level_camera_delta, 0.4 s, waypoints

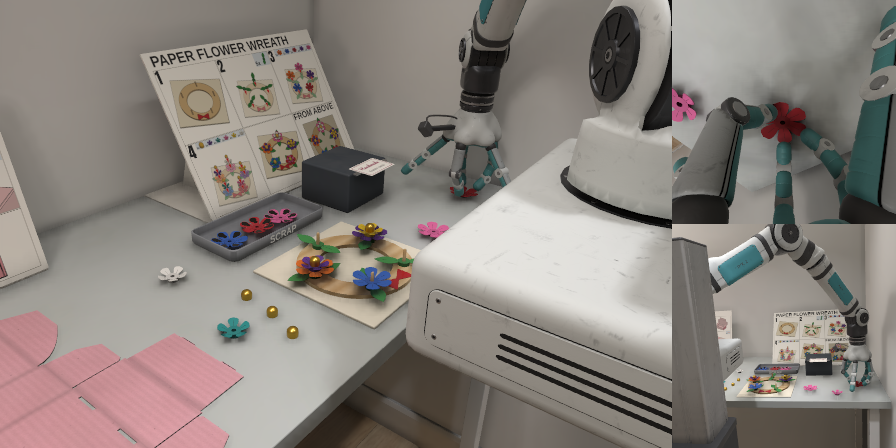R 261 419 1022, 0 100 0, 58 0 81, 37, tips 0 -25 148, 112 -36 130, 16 22 147, -16 22 147, -111 -36 131. Base. Camera 442, 1 45 89, 100 -3 0

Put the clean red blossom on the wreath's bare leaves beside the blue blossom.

R500494500500500500485t500506497i490503509m497496498r503496498l506502504 B500500500
